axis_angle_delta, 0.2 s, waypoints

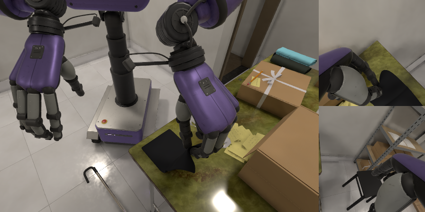R 750 38 915, 0 0 -100, 100 0 0, 168, tips 26 -18 216, 37 182 218, 7 183 219, -22 184 213, -49 181 180. L 834 464 894, -2 0 -100, -75 -67 2, 0, tips 36 -69 217, 38 -98 215, 10 -76 130, -17 -71 117, -37 -68 105. Camera 1140 380 1355, -71 -5 -71, -9 100 1

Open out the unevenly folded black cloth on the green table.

right position: 0.0 0.0 0.0; rotation: -0.62 0.78 0.06 0.1
left position: 2.5 2.1 -3.1; rotation: 0.15 -0.98 0.11 1.6; thumb: 0.3 -1.2 -0.4; index: -0.1 1.0 -0.4; middle: 0.0 0.0 0.0; ring: 0.0 0.0 0.0; little: 0.0 0.0 -0.1
